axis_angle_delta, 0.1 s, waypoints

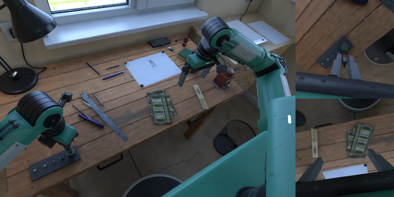R 441 -238 229, 0 0 -100, 0 100 0, 110. L 435 278 130, 1 0 -100, -78 -63 0, 16. Base. Camera 158 205 699, 46 -39 -80, -48 -87 14

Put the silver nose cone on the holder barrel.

right position: 0.0 0.0 0.0
left position: 0.0 0.1 -0.1; rotation: 0.05 -0.45 0.89 0.5; gripper: 3.1
